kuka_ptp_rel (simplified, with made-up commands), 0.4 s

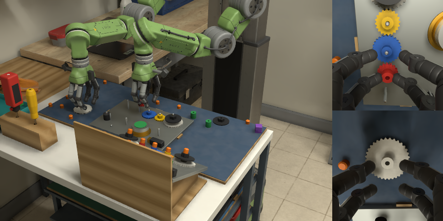R joints 0 25 22 51 139 121 -48, 612 -194 48, 1 1 -100, -99 -12 -1, 30, tips 18 -23 146, 18 23 147, -18 23 146, -18 -23 147. L joints -24 20 10 84 117 151 -32, 508 12 81, -1 1 -100, 99 12 -1, 27, tips 18 22 146, 18 -21 146, -18 -14 148, -18 14 147. Torso joints 805. Base. Camera 1470 883 793, -67 -54 -50, -63 78 -1

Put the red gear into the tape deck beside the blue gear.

R: GRIP(30.8)
L: PTP_REL {A1 -1.71, A2 1.93, A3 -2.57, A4 -1.26, A5 3.67, A6 -4.49, A7 5.38}
L: GRIP(26.9)
